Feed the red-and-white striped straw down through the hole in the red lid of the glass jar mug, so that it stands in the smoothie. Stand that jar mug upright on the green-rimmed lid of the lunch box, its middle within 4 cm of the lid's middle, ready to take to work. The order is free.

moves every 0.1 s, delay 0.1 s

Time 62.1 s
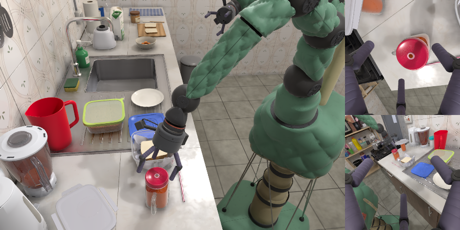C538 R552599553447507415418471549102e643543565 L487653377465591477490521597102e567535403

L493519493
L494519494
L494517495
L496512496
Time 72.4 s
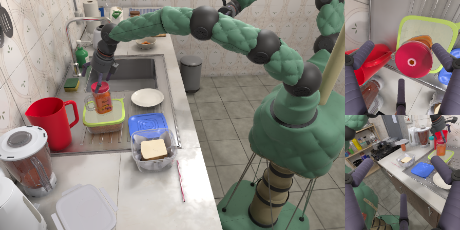C538 R552599553448507415418471549102e643542565 L421640483459591511566521572102e525563444

L542496459503483499500
L547504452504480499460
L550508448505479499460
L551510448505478498476
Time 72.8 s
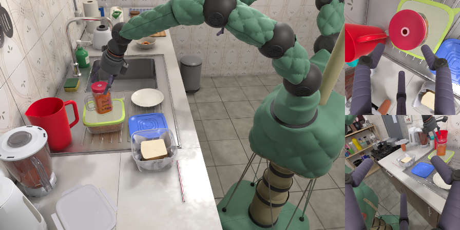C538 R552599553448507415418471549102e643542565 L433638472458590507553519583063e534550435

L551510447505478498500
L551511447504478498500
L552511446504478498500e533486476
L552511446504477498500e533488478
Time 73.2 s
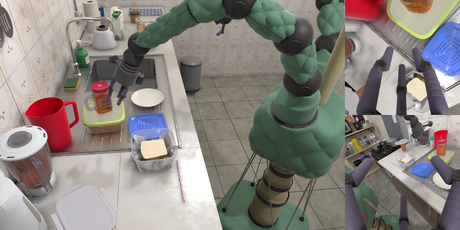C538 R552599553448507415418471549102e643543565 L450642453458591501529512595040e547540423

L551511447504477499500
L551511447504477499500
L551512447504477499500
L552512446505477498500
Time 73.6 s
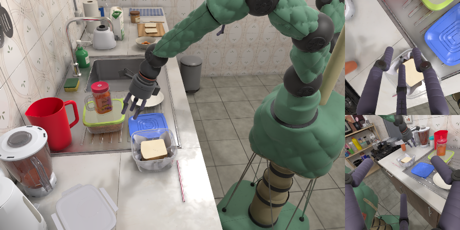C538 R552599553448507415418471548102e643542565 L464646438459591496508508599040e555537417

L552512446505477498500
L551512447504478499500
L550513448504479499500
L548517450503480499500
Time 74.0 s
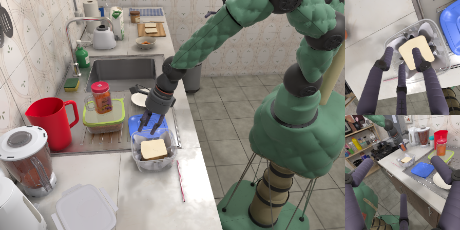C538 R552599553448507415418471549102e643543565 L482651418462592490480502598040e568533411

L546520452503482499500
L543524455503484499500
L541527458503486499500
L540529459503486499500
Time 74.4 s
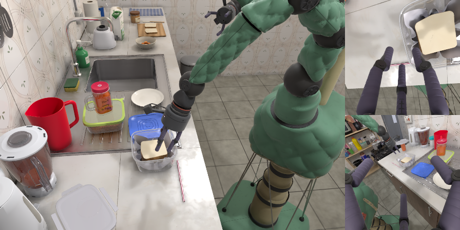C538 R552599553448507415418471549102e642543565 L496658403465593487461498592040e573534408

L540529459502487499500
L537527462502488499500
L533524466502489499500
L525518474501491499500
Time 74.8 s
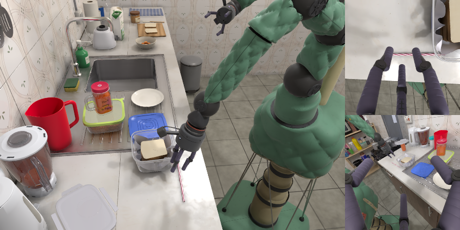C538 R552599553448507415418471549102e642543565 L508667390468594485449496586040e575538406

L518512482
L511506490500497500500
hold
L503500498500499500500
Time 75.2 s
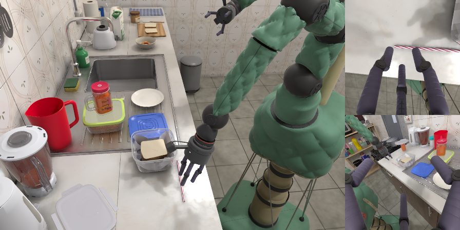C538 R552599553447507415418471549102e642543565 L513672385470594484443495582040e575540405

hold
hold
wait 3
L500499499
hold
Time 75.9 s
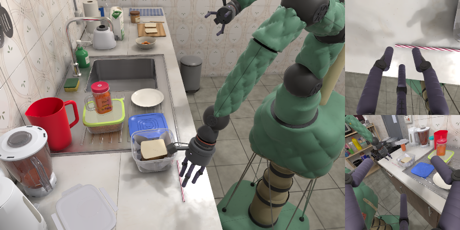C538 R552599553447507415418471549102e642543565 L513672384470594484443496582040e575540405

hold
hold
hold
L500501500501500498500
L499504499502500496500
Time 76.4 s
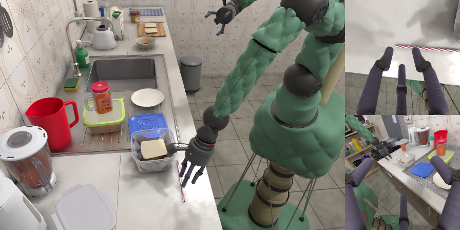C538 R552599553447507415418471549102e642543565 L513672384470594484443496582040e575540405

L498510498504500493500
L497514496505500490500e462501479
L496518495507500488500
L495521495507500487500
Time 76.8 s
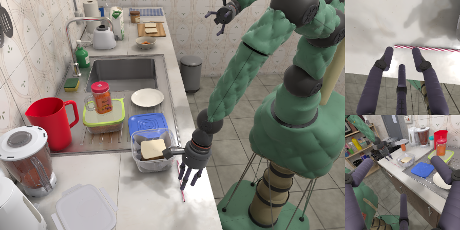C538 R552600553447507415418471549102e642543565 L512676383479597489442497582040e564540399

L495523496508500486500
L495524497508500486500
L496523498508500488500
L497522499506500491500
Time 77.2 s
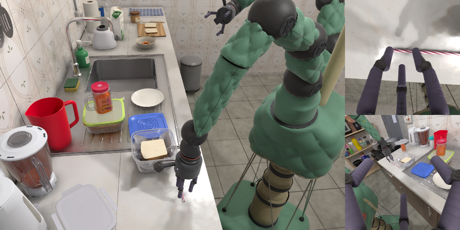C538 R552599553447507415418471549102e643543565 L510684382495600497442499581040e552545393

L498519499
L500514500502500497500
L501509499
L501505500
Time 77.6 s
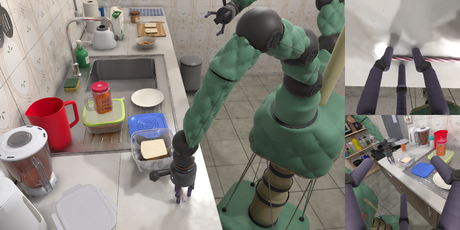C538 R552599553447507415418471549102e643543565 L509690382500600500442500581040e548550391

hold
hold
L501501500500500500460
hold
hold
